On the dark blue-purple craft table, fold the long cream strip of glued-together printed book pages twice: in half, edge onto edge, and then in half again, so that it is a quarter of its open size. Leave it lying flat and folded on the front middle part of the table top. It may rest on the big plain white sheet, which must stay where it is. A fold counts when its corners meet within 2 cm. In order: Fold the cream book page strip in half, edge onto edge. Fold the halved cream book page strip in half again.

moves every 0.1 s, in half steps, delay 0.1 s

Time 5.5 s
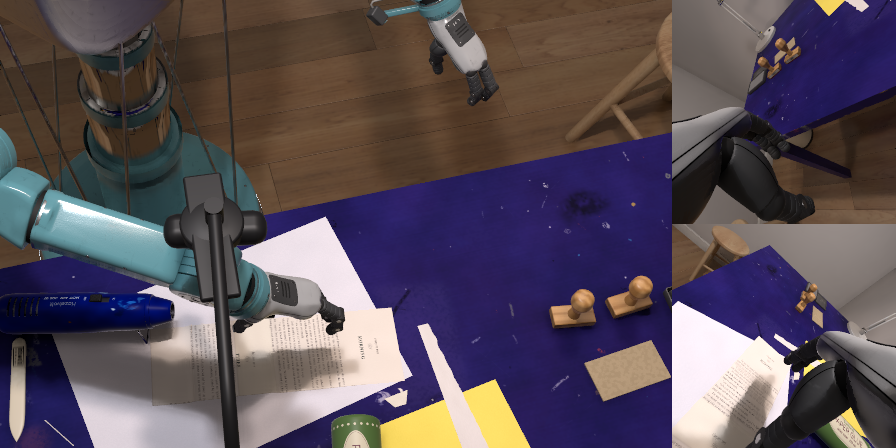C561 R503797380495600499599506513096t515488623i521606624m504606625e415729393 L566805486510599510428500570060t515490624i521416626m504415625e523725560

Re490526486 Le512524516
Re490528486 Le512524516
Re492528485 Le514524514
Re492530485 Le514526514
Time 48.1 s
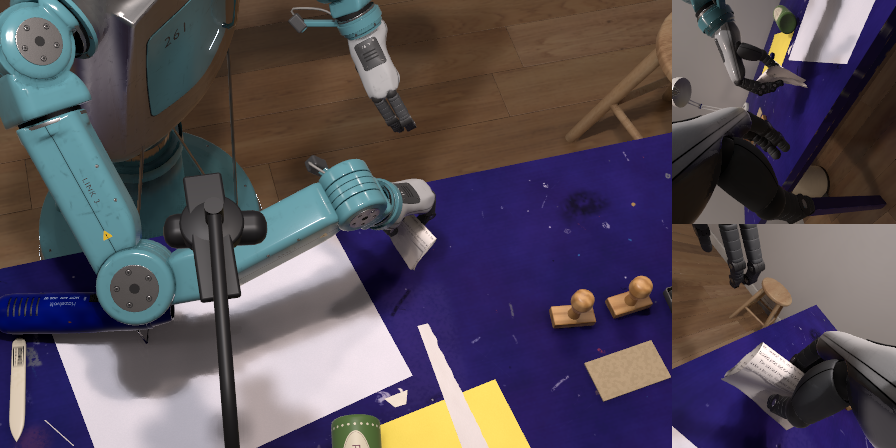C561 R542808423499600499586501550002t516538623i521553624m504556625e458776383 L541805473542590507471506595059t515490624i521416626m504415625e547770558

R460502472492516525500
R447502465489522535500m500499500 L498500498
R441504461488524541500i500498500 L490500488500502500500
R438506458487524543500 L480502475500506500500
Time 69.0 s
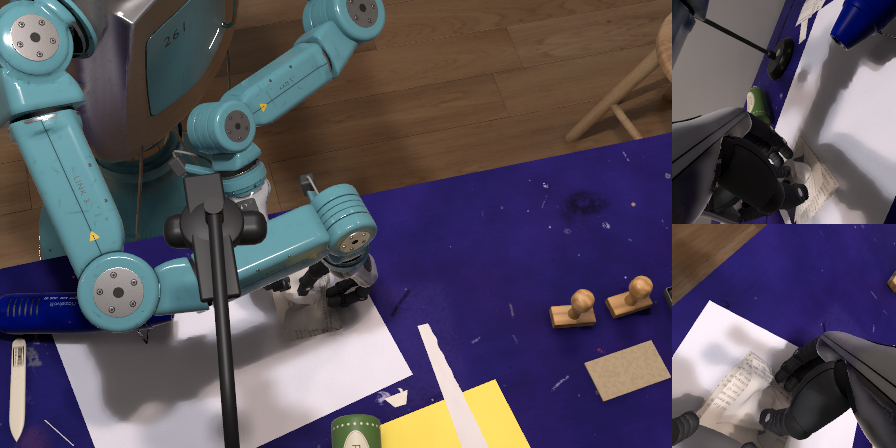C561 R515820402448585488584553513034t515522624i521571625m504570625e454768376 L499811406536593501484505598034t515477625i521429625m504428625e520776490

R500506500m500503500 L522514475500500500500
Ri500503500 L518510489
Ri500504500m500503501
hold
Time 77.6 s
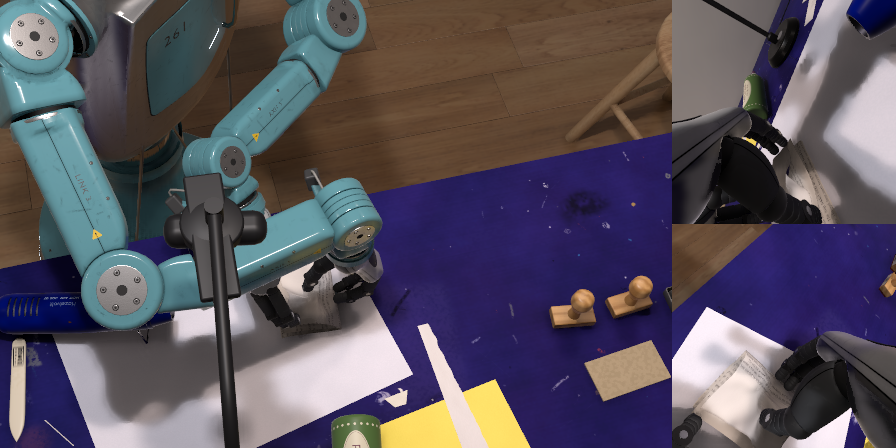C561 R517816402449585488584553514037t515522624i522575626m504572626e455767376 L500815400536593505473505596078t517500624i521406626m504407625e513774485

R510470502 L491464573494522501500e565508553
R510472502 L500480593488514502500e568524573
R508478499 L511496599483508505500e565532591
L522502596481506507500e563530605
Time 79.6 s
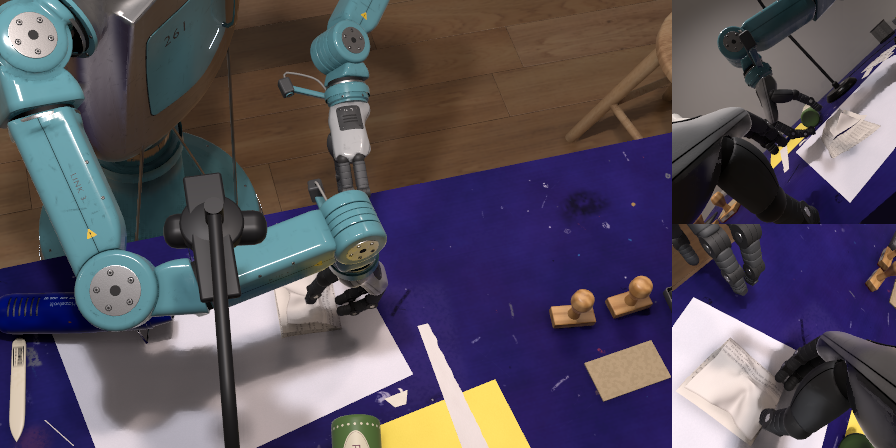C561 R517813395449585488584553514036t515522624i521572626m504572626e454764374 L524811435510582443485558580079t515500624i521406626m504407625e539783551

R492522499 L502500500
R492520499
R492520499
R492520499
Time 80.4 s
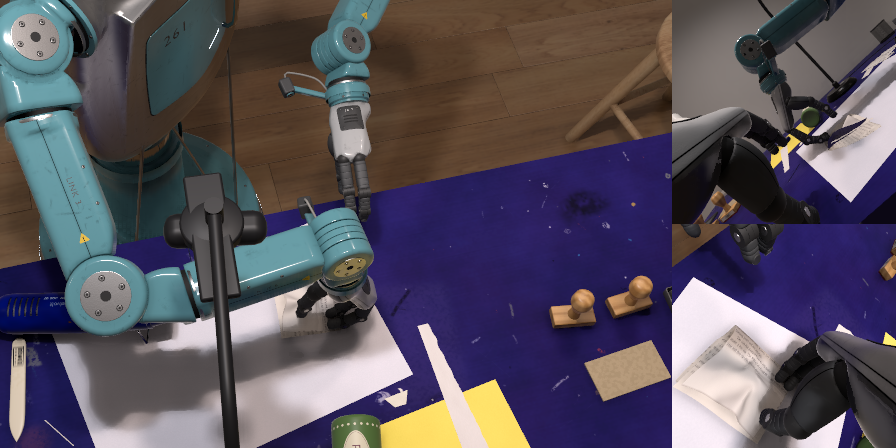C561 R515820394449585488584553514035t515522624i521572626m504572626e451767374 L525811435510582443485558580079t515500624i521406626m504407625e539783551

R506470501
R514464500
R516468500
R512474504
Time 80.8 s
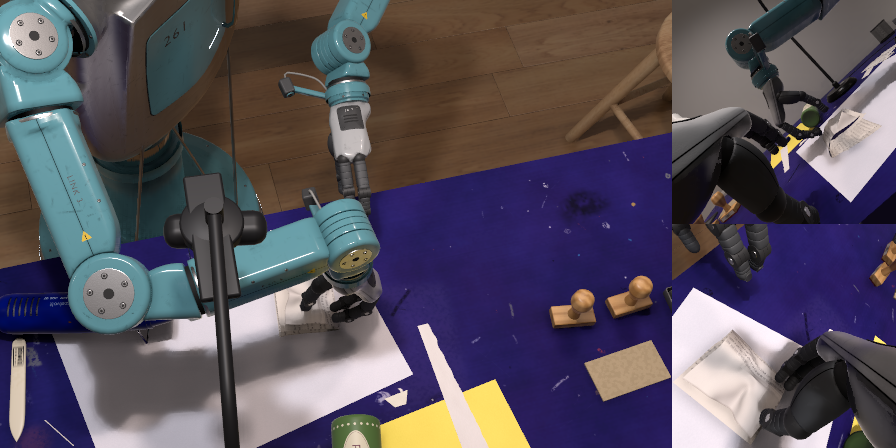C561 R516814394449585488584553514036t515522624i521572626m504572626e452765374 L525811435510582443485558580079t515500624i521406626m504407625e539783551

R504486515
R496496528
R492504537
R490508539
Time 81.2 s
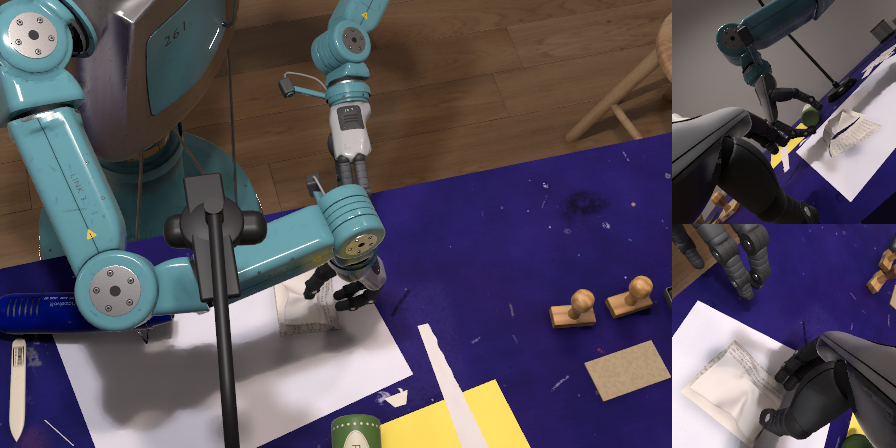C561 R517812398449585488584552514036t515522624i521572626m504572626e454764374 L525811435510582443485558580079t515500624i521406626m504407625e539783551

R490516527
R491522509
R492522501
R492520499
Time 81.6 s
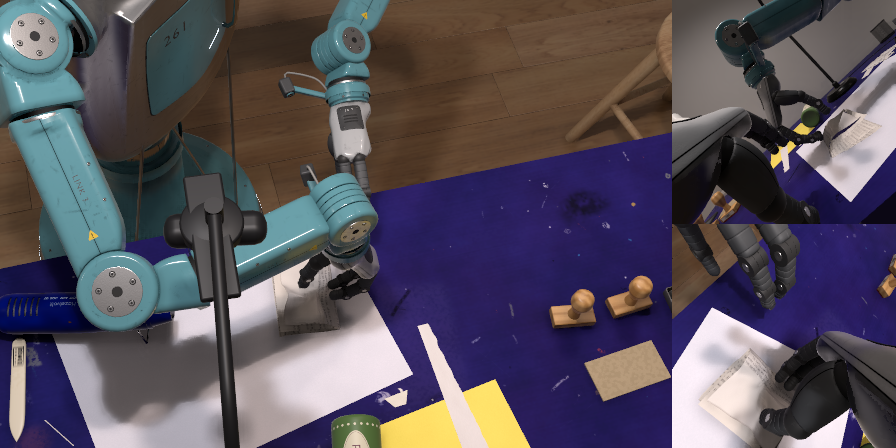C561 R515815402449585488584553513036t515522624i521572626m504572626e454767375 L525811435510582443485558580079t515500624i521406626m504407625e539783551

R492520499
R492520499
R494518499
R498512500
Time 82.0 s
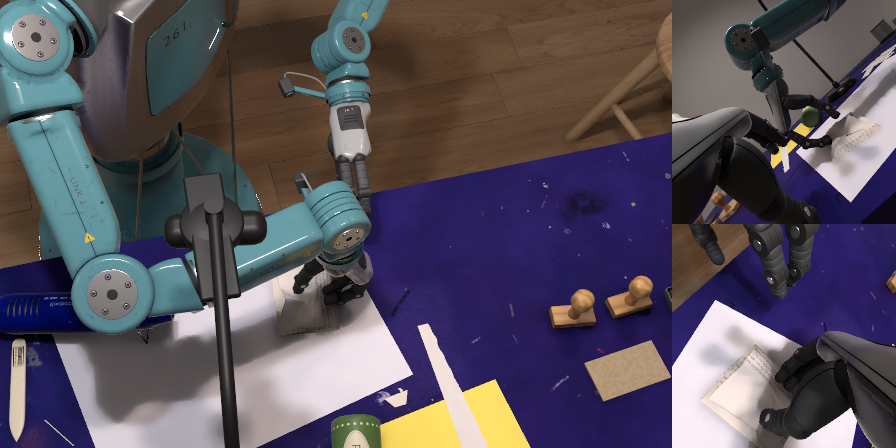C561 R513819402449585488584553514035t515522624i521572626m504572626e452768375 L525811435510582443485558580079t515500624i521406626m504407625e539783551

R500498500
R500484500
R506468501
R514462500e517478497
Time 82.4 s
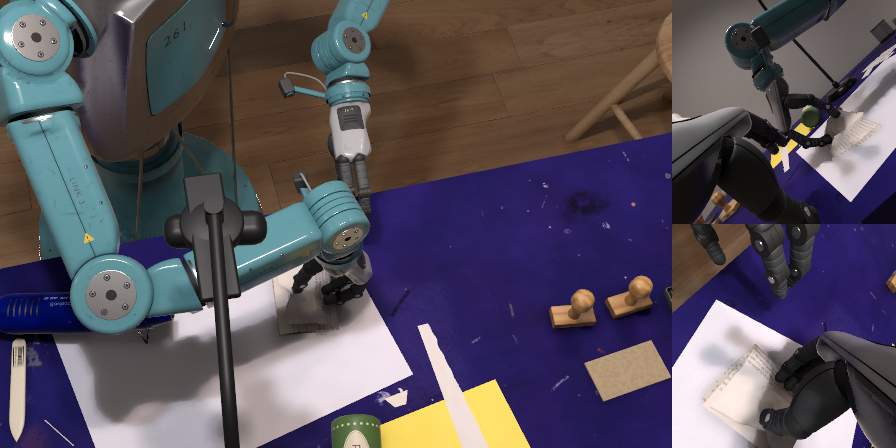C561 R513818402449585488584553514035t515522624i521572626m504572626e452768375 L525811435510582443485558580079t515500624i521406626m504407625e539783551

R516466500
R512474502
R506486501
hold
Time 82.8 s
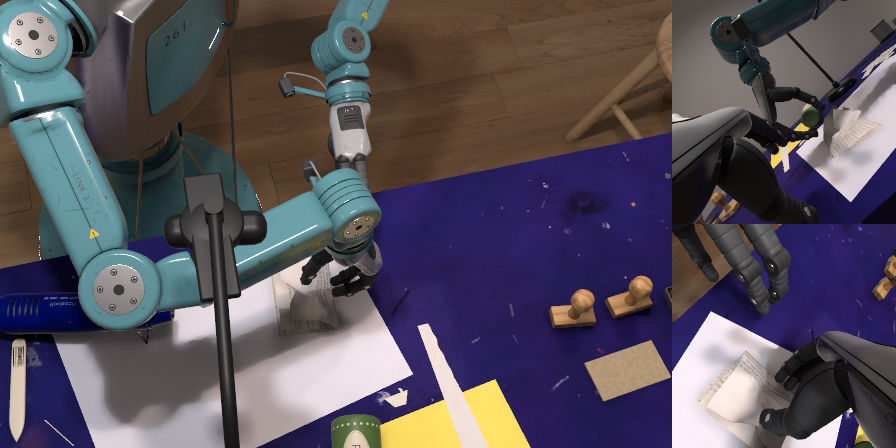C561 R516811403449585488584552514035t515522624i521572626m504572626e455765375 L525811435510582443485558580079t515500624i521406626m504407625e539783551

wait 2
R500498502
R496500516
R493500531
R491502545
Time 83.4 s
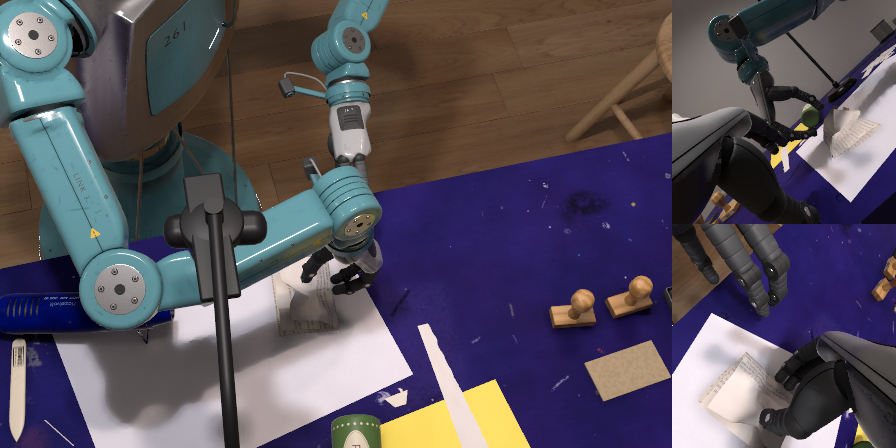C561 R516811404449585488584553514035t515522624i521572626m504572626e455765375 L525811435510582443485558580079t515500624i521406626m504407625e539783551

R488504551
R489516535
R490524513
R491526503
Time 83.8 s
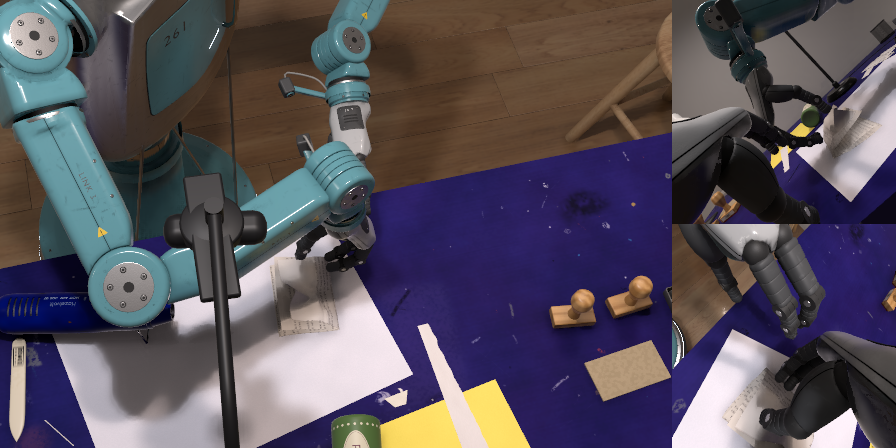C561 R513813412449585488584553513035t515522624i521572626m504572626e457767377 L525811435510582443485558580079t515500624i521406626m504407625e539783551

R492524499
R492520499
R492520499
R494518499
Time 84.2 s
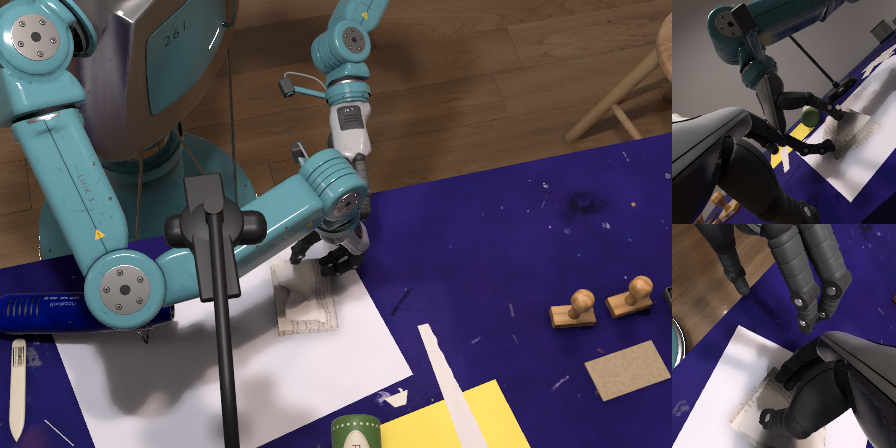C561 R512818413449585488584553514035t515522624i521572626m504572626e455769377 L525811435510582443485558580079t515500624i521406626m504407625e539783551

R496516499
hold
Rm500501500
hold
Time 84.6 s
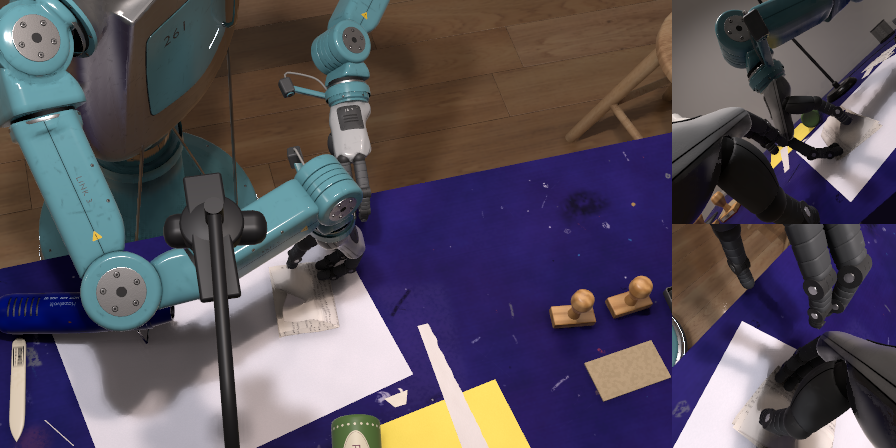C561 R511820413449585488584552514035t515522624i521572626m504571625e453771377 L525811435510582443485558580079t515500624i521406626m504407625e539783551

hold
Rm500502500
hold
R498498500
R498488500m500502500
R504474499i501501499
R512464500m500499500
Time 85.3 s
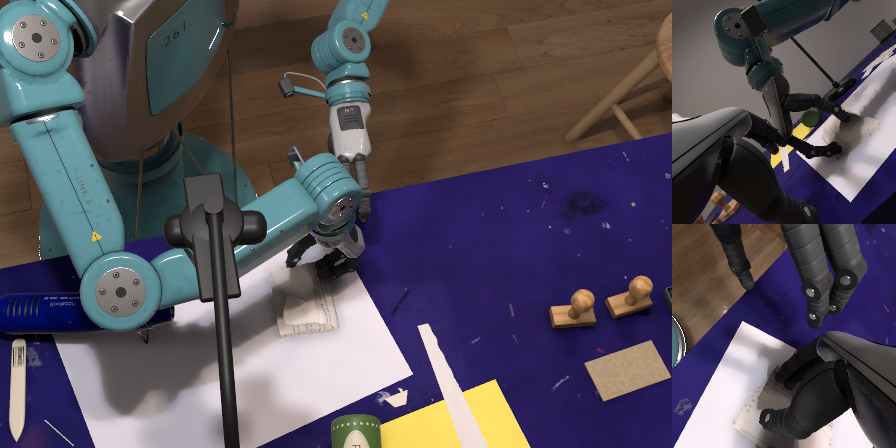C561 R510819413449585488584553514036t515522624i521572626m504573625e453770377 L525811435510582443485558580079t515500624i521406626m504407625e539783551

R514462502m500499500
R512470502i500500501
R511480492
R510492475
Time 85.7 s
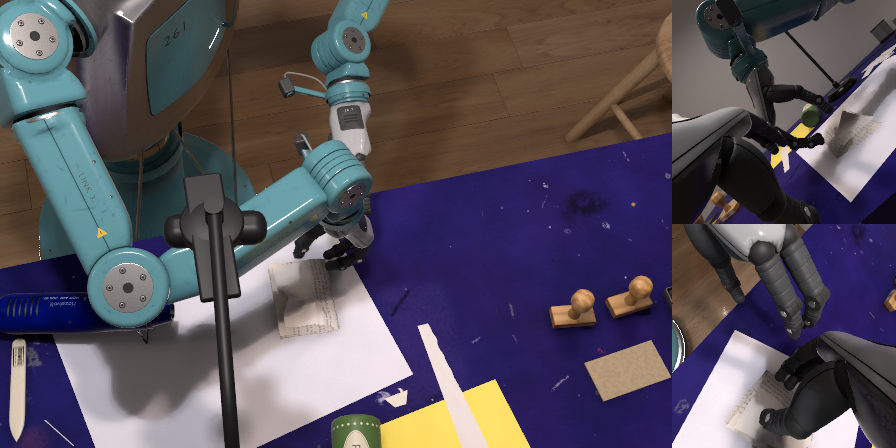C561 R513812413449585488584553514036t515522624i522573625m504573625e457768377 L525811435510582443485558580079t515500624i521406626m504407625e539783551

R508498459
R509500443
R508500434
R510500433
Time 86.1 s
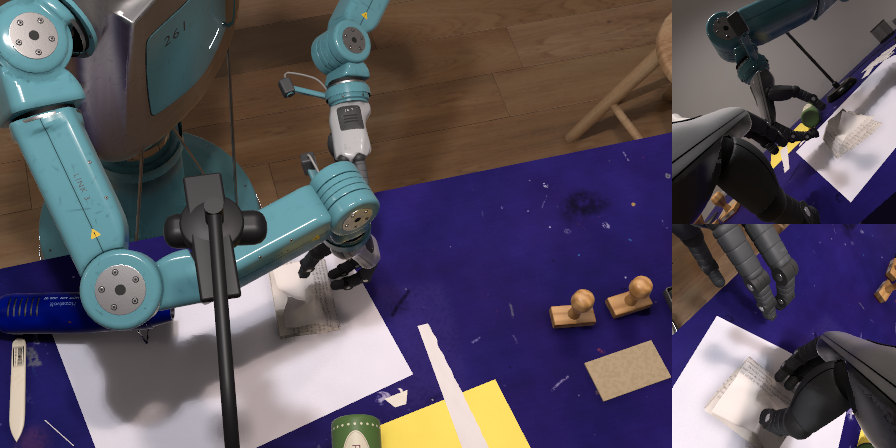C561 R515811403449585488584553514036t515522624i522572626m504573625e455766375 L525811435510582443485558580079t515500624i521406626m504407625e539783551

R507506444
R499520467
R494528485
R493526495
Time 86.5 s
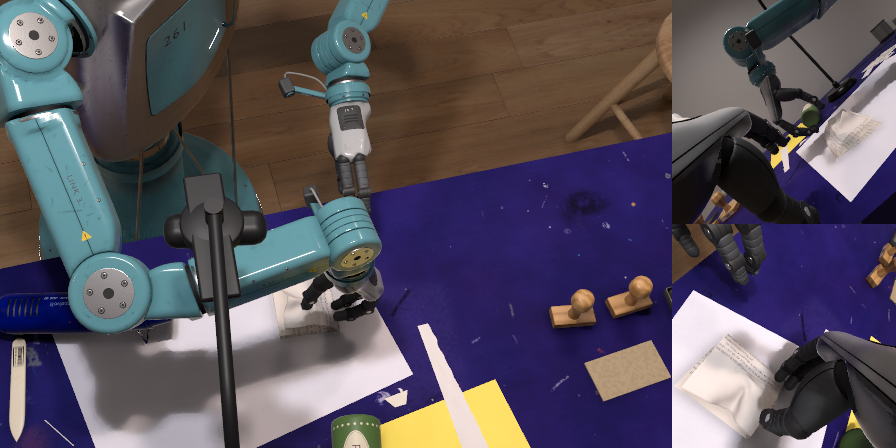C561 R516814393449585488584553514036t515522624i522572626m504573625e453764373 L525811435510582443485558580079t515500624i521406626m504407625e539783551

R494522499
R494522501
R494520501
R496518499
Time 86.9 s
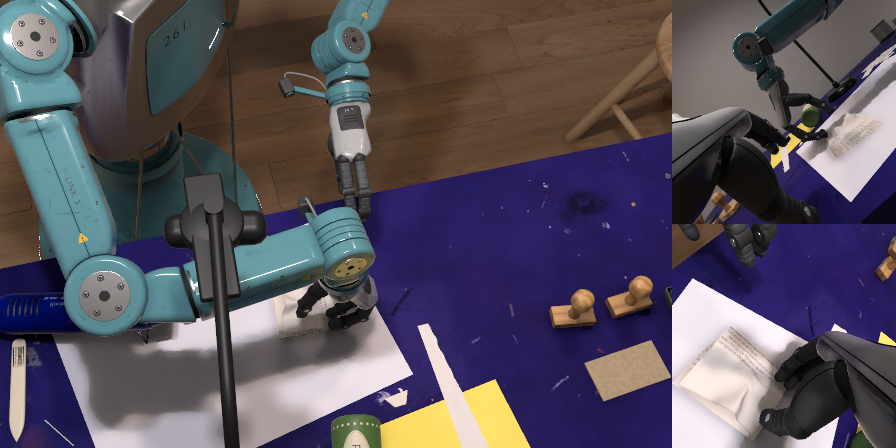C561 R514819393449585488584553514036t515522624i522572626m504573625e451766374 L525811435510582443485558580079t515500624i521406626m504407625e539783551

R498512500
R500506500
R500498500
R498486500
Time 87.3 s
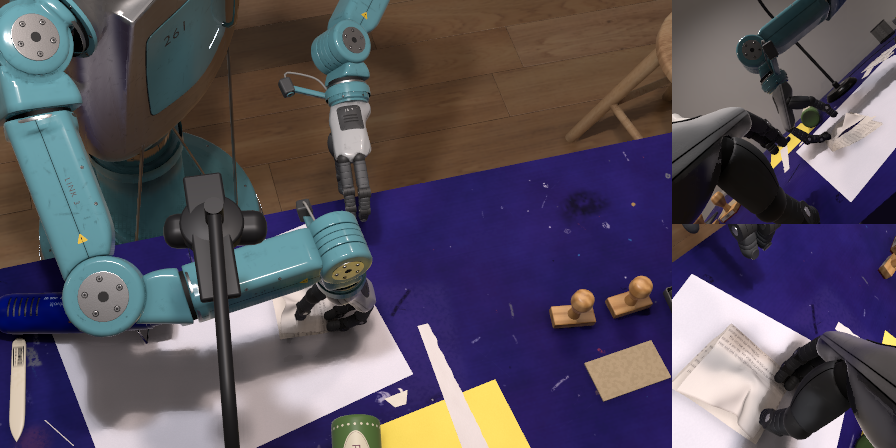C561 R514820393449585488584552514035t515522624i521571626m504572625e450767374 L525811435510582443485558580079t515500624i521406626m504407625e539783551

R502470500i499501499e505482493
R512456502
R516456500 L500500500
R514464502
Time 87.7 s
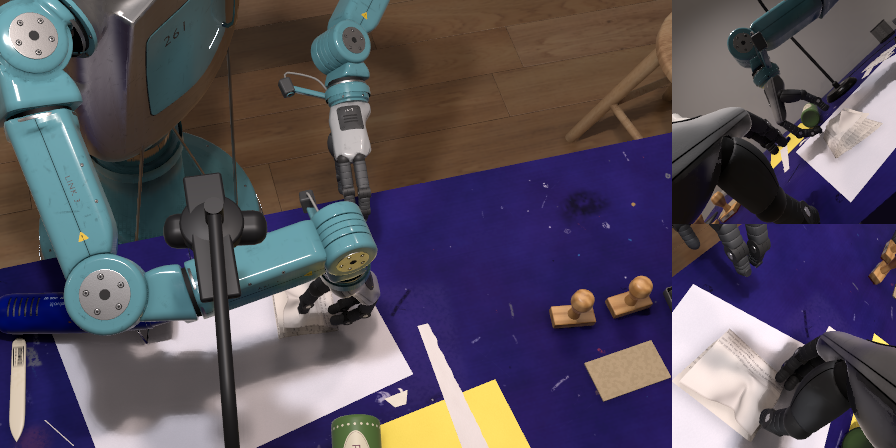C561 R516814393449585488584552514036t515522624i521572625m504572625e451764373 L525811435510582443485558580079t515500624i521406626m504407625e539783551

R508476501
hold
hold
R500500500
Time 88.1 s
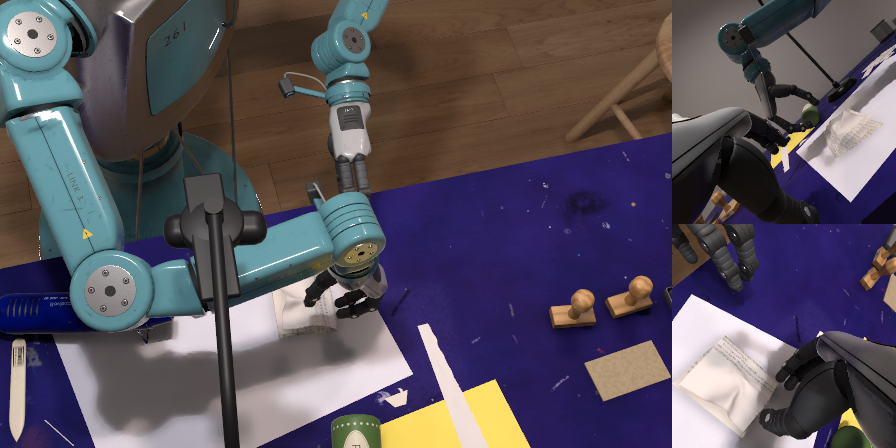C561 R517809393449585488584553514036t515522624i521572625m504572625e454762373 L525811435510582443485558580079t515500624i521406626m504407625e539783551

hold
hold
R502506512 L483498493509498497500
R502514527 L463496488519498497500
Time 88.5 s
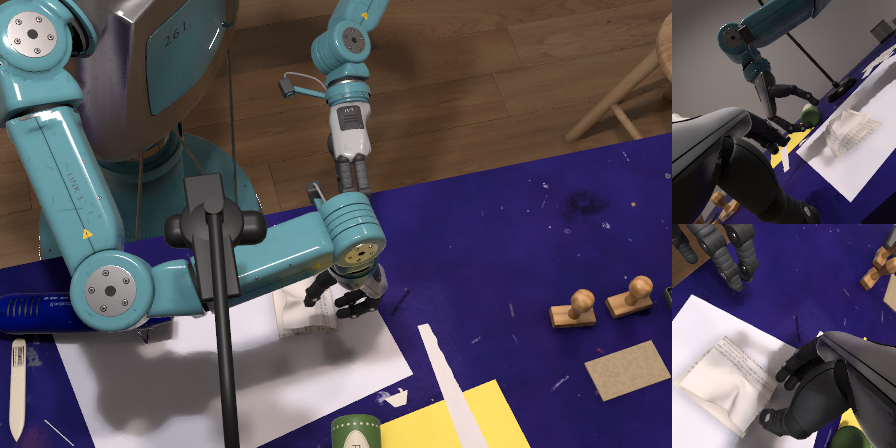C561 R517809393449585488584553514036t515522624i521572625m504572625e454762373 L524812435511582444485557581079t515500624i521406626m504407625e539783551

R502520537 L444492483527498494500
R502520539 L432492479533498493500e509490402
R501520531 L427494477536496491500e499490387
R500522516 L427494475538496492500
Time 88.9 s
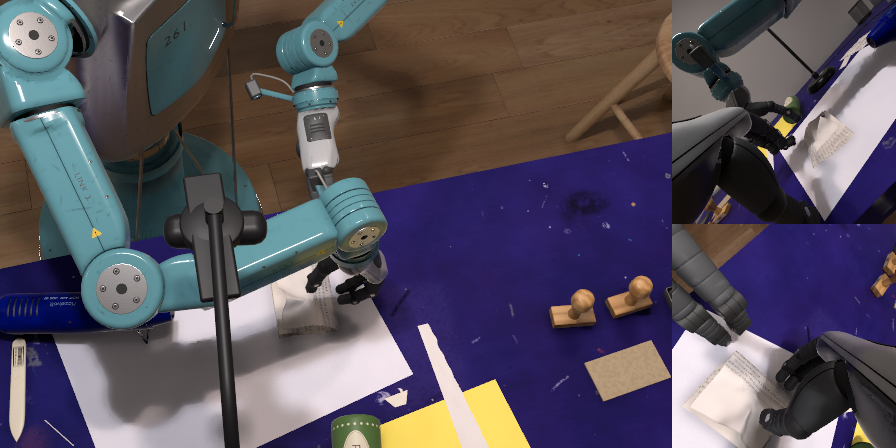C561 R518813401449585488584553514036t515522624i521572625m504572625e456765375 L512810432515591462486540591079t515500624i521406626m504407625e541781537

R497522506 L432498469535498493500
R496522501 L438502458533498495500
R498522500 L444510441531496497500
R498520500 L449514427526494500500
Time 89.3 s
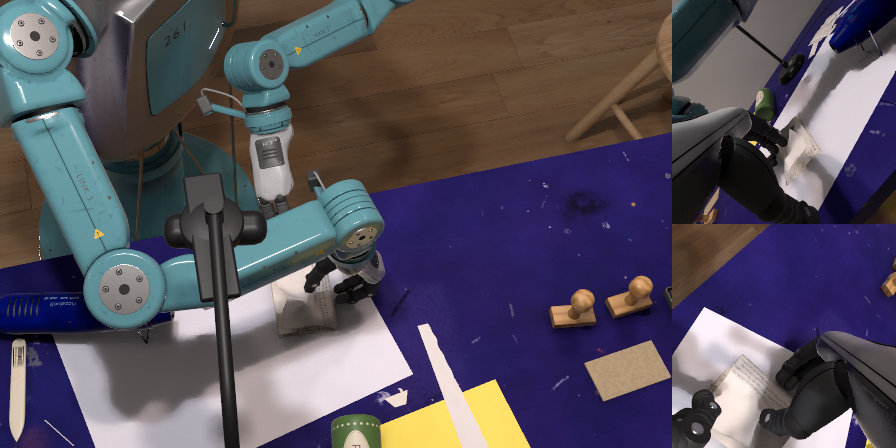C561 R517818402449585488584553514036t515522624i521572625m504572625e456767376 L498811425520597486485517597079t515500624i521406626m504407625e535780512

R498512500 L456518429524494502500e437480407
L465524438520496501500e445480427
L480532460510498500500
L494538485
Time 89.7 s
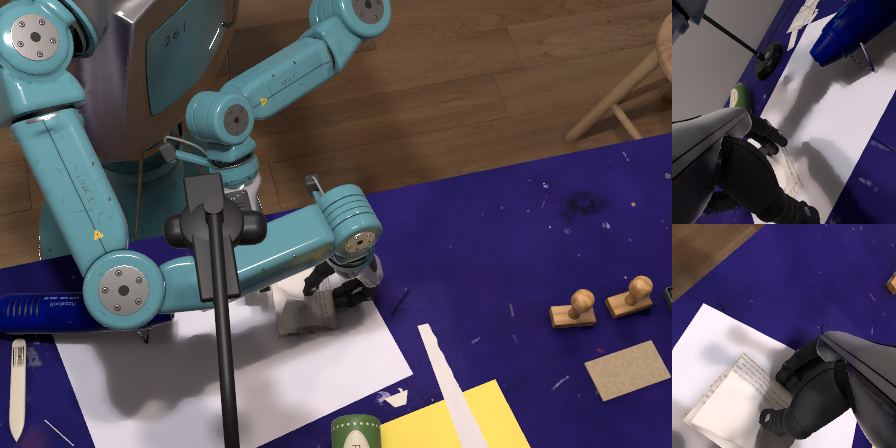C561 R517820402449585488584553514036t515522624i521572625m504572625e455768377 L490815412520598504481500598079t515500624i521406626m504407625e522776492

L506532499
L510520502
L508510501
hold
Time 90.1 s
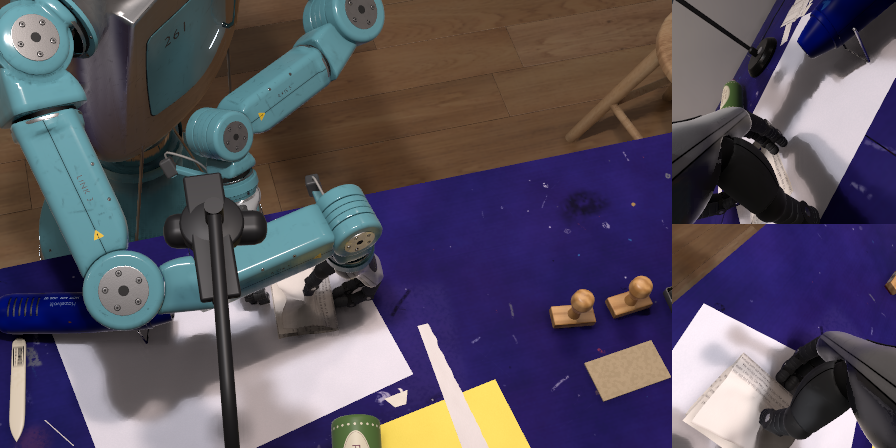C561 R517820402449585488584553514036t515522624i521572625m504572625e455768377 L490821411521598504481500598079t515500624i521406626m504407625e520778492

hold
hold
R502494500498500512500t500493500i501507500m500507500
R504486501496500524500
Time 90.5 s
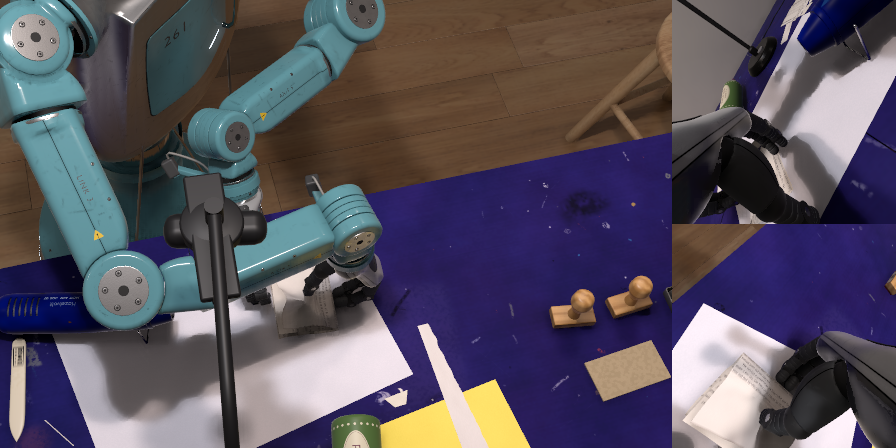C561 R517820402448585488583553514036t515521624i521573625m504573625e455768377 L491821411521598504481500598079t515500624i521406626m504407625e520778492

R504484501494502527500
R502488500494502525500
R500498500498500516500 L504500499
R498510500 L510500500
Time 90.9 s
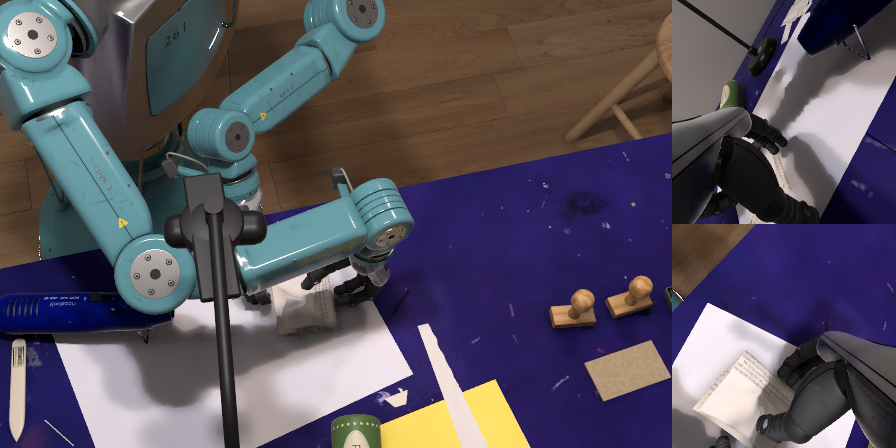C561 R517817402433573486572568511049t515515624i521579625m504579625e464766381 L491821411521598504481500598079t515500624i521406626m504407625e520778492

R496510499 L512500500
L510502502
L508502501
L508502501
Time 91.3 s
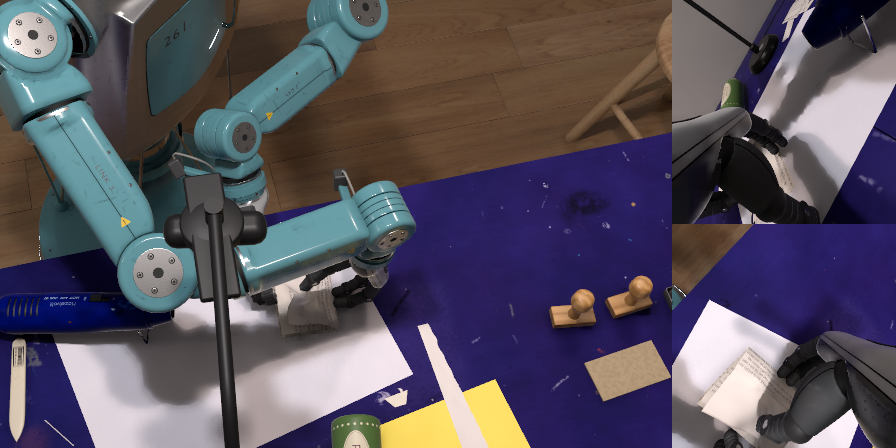C561 R516818402433572485572569511050t515515624i521579625m504579625e465766381 L493822411521598504481500598079t515500624i521406626m504407625e521778493

L510502502
L510502502
L510502500
L508502499
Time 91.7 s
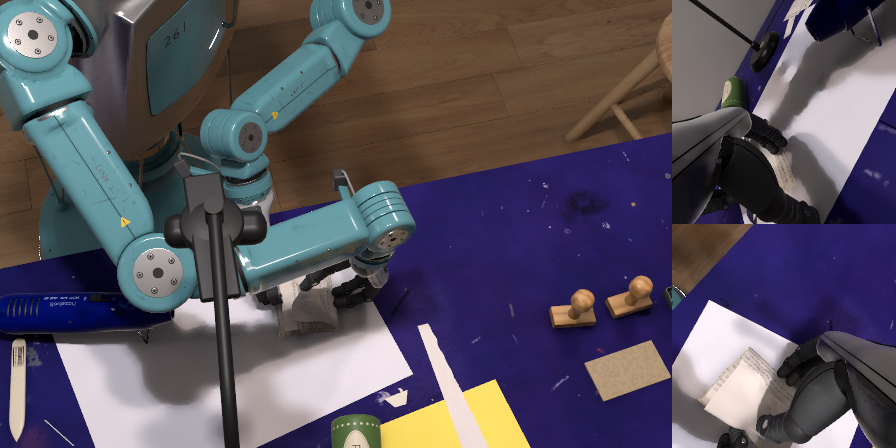C561 R516818402433572485572569511050t515515624i521579625m504579625e464766381 L495822411521598504481500598079t515500624i521406626m504407625e522778494

L506500501
hold
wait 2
L502502500
L506502501
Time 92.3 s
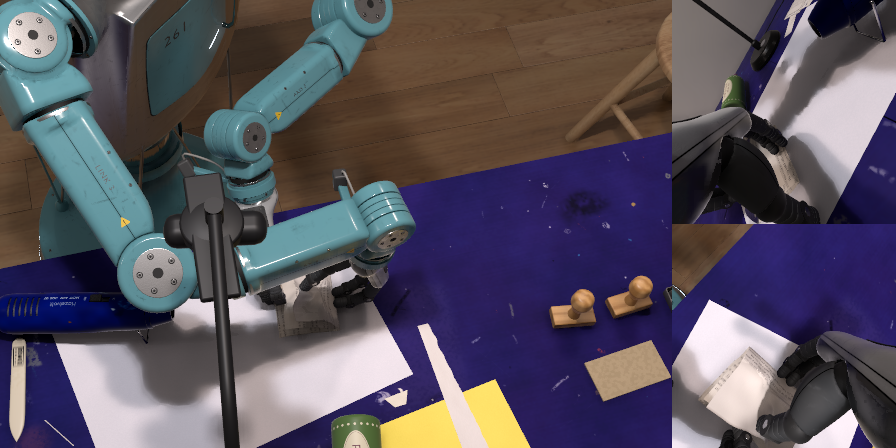C561 R516818402433572485572569511050t515515624i521579625m504579625e464766381 L496822411521598504481500598079t515500624i521406626m504407625e523778494

L508502501
L508502499
hold
hold
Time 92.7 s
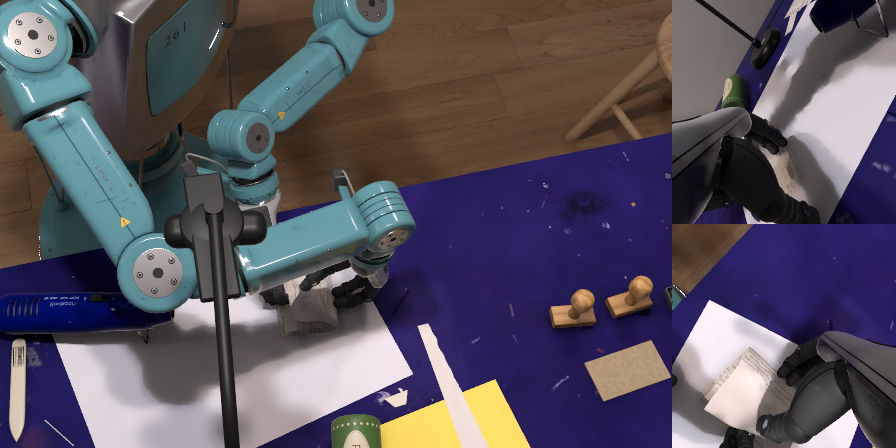C561 R516818402433572485572569511050t515515624i521579625m504579625e464766381 L497823412521598504481500598079t515500624i521406626m504407625e524778495

hold
L488498500
L476496498
L468494497
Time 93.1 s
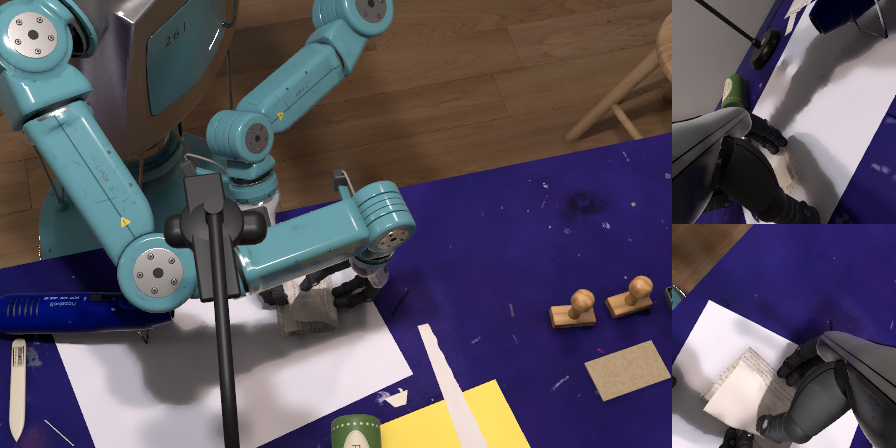C561 R516818402433572485572569511050t515515624i521579625m504579625e464766381 L496822411521598504481500598079t515500624i521406626m504407625e523778495

R502498500 L470490497
R504490501 L474478498
R506480501 L480462501e498484486
R501470506501500492500 L492448515496502499500e518482501
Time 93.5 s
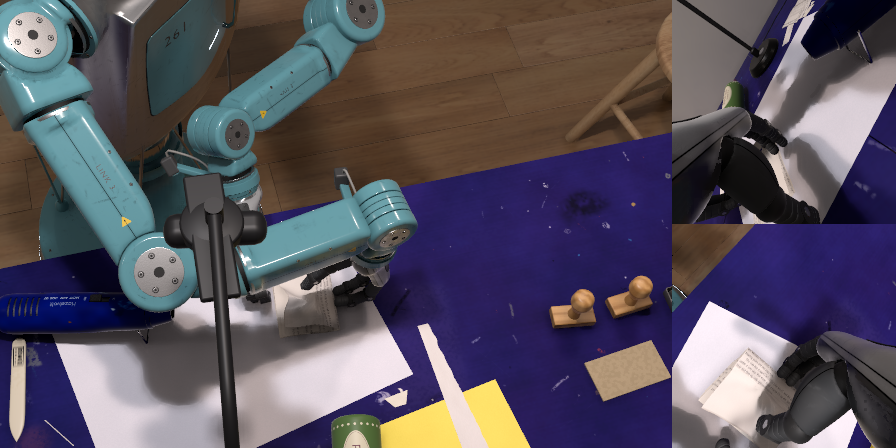C561 R517817402433572485572569511050t515515624i521579625m504579625e465766381 L490819411521598504481500598079t515500624i521406626m504407625e520778492

R492464511503500482500 L507442535490502500500
R486462514504500476500 L530458565480504501500
R486466514503500478500 L550478585472506500500
R491480509502500488500 L563494579467504501500e572520624
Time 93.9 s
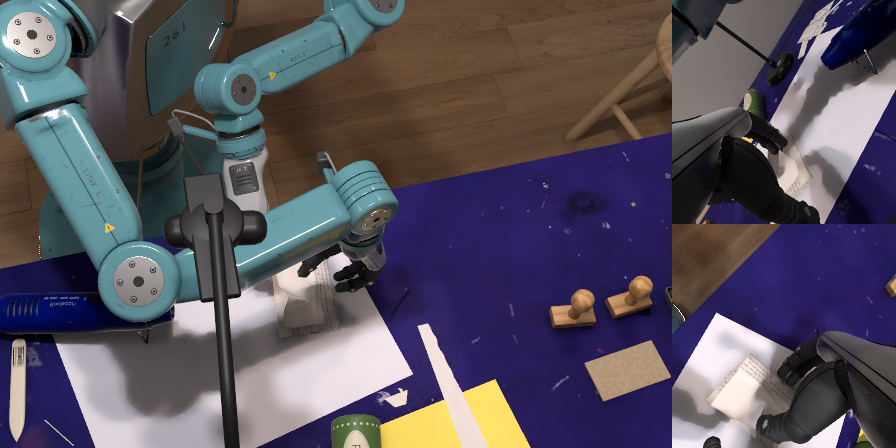C561 R515810404443581487580559513050t515515624i521579625m504579625e460764378 L493809420520598492484511598079t515500624i521406626m504407625e527777498

R495494503503500496500 L565502561467504505500e557514626
R500500500 L572508542467504507500e543510628
L578512530465502507500e529506628
L581514527463502506500
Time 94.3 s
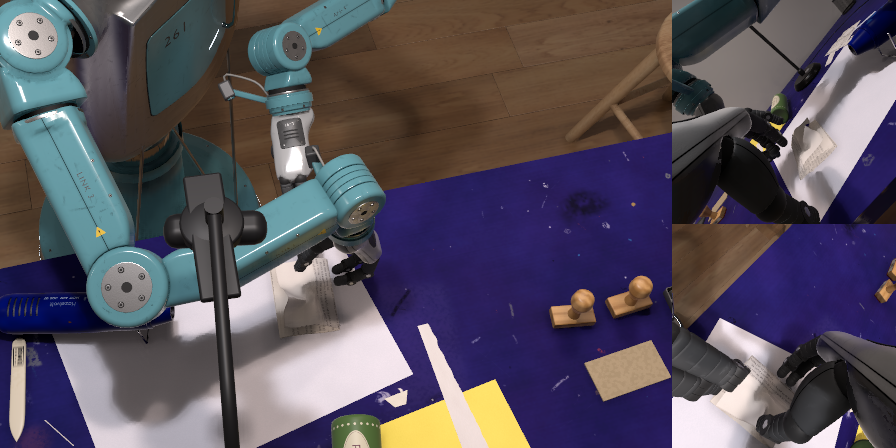C561 R515808405446583488582556513050t515515624i521579625m504579625e457765376 L508809431516593467486535593079t515500624i521406626m504407625e540780525

L577514524465504507500
L566514520473504506500
L547510513479502505500
L525506506
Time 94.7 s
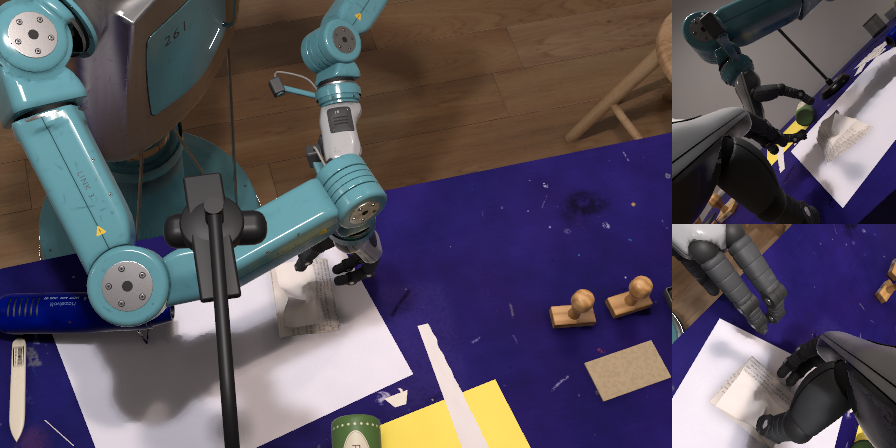C561 R515808405446583488582556513050t515515624i521579625m504579625e457764376 L523811435512584447486554583079t515500624i521406626m504407625e541781547

L508502503496500501500
L500500500
hold
R500502502
R492508513500500498500
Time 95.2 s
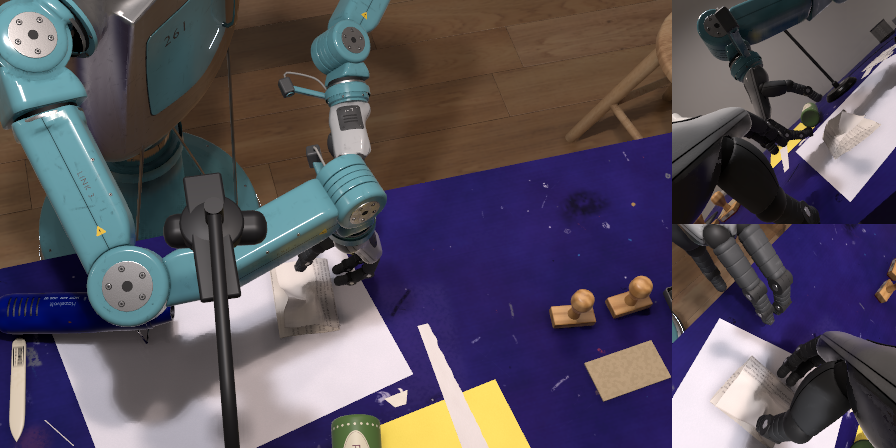C561 R515808405446583488582556513050t515515624i521579625m504579625e458764376 L525811435510582444485557581079t515500624i521406626m504407625e540782551

R486516526501500496500
R481522529501500494500 L500500500
R480526525
R484526514500500498500
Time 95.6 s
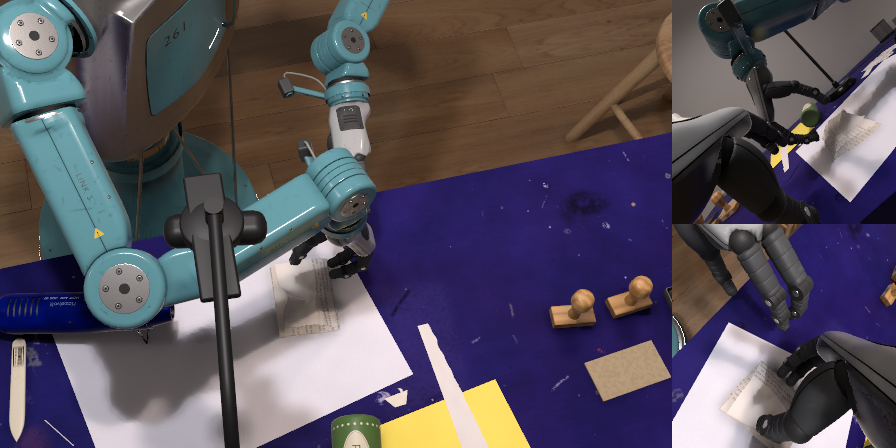C561 R513811410448584488583553513050t515515624i521579625m504579625e456767376 L525811435510582444485557581079t515500624i521406626m504407625e540782551

R491526505
R494524499
R494522499e494502497
R496520499
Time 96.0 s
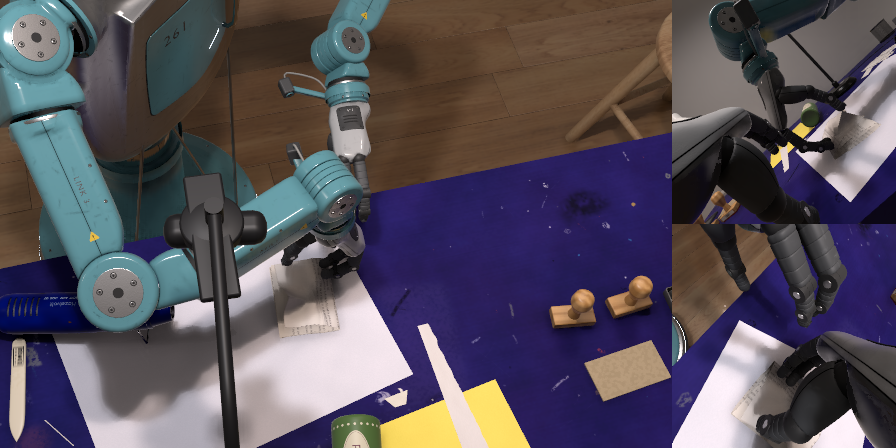C561 R510817411449585488584553513050t515515624i521579625m504579625e453770376 L525811435510582444485557581079t515500624i521406626m504407625e540782551

R498516500
hold
Ri500500501
R500494500
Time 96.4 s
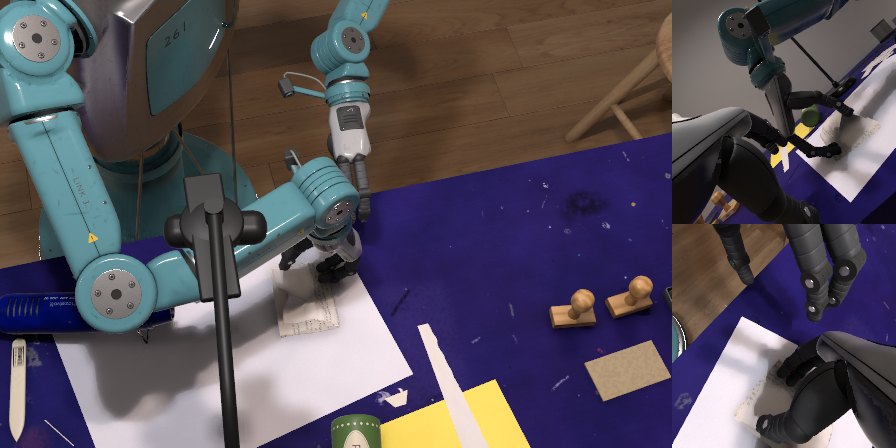C561 R510820411449585488584553513049t515515624i521579625m504578625e452770376 L525811435510582444485557581079t515500624i521406626m504407625e540782551

R500484500i499501501m500501501
R504474501
R508468501
R508470501
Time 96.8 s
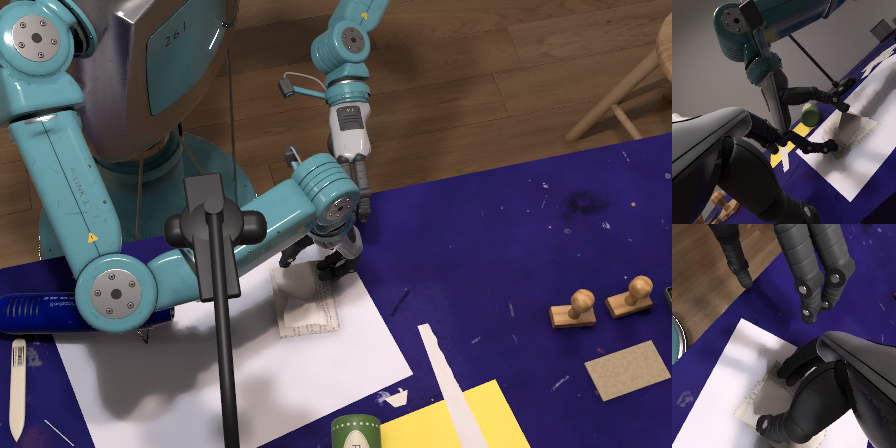C561 R510817411449585488584552513050t515515624i521579626m504580626e453769376 L525811435510582444485557581079t515500624i521406626m504407625e540782551

R507478497i501500500
R506488485
R509496471
R511500455
